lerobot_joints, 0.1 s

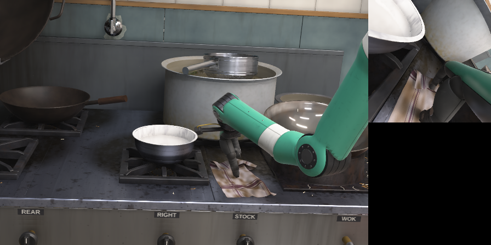R joints 17 19 79 -35 -74 31, 646 -287 822, -21 -22 -95, 64 -77 4, 42, tips 22 13 153, 22 96 155, 9 54 93. Camera -270 1067 1442, 62 -73 -29, -75 -66 6
{"j1.pos": 16.5, "j2.pos": 18.8, "j3.pos": 79.3, "j4.pos": -34.7, "j5.pos": -73.6, "j6.pos": 30.9, "grip.pos": 35, "thumb_x.pos": 21.9, "thumb_y.pos": 13.3, "thumb_z.pos": 152.9, "index_x.pos": 21.7, "index_y.pos": 96.2, "index_z.pos": 154.9, "middle_x.pos": 8.8, "middle_y.pos": 54.5, "middle_z.pos": 93.2}

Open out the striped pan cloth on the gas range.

{"j1.pos": 17.0, "j2.pos": 18.8, "j3.pos": 79.1, "j4.pos": -34.1, "j5.pos": -72.8, "j6.pos": 30.1, "grip.pos": 42, "thumb_x.pos": 24.6, "thumb_y.pos": 5.7, "thumb_z.pos": 152.8, "index_x.pos": 21.2, "index_y.pos": 101.6, "index_z.pos": 154.9, "middle_x.pos": 8.8, "middle_y.pos": 53.7, "middle_z.pos": 93.1}
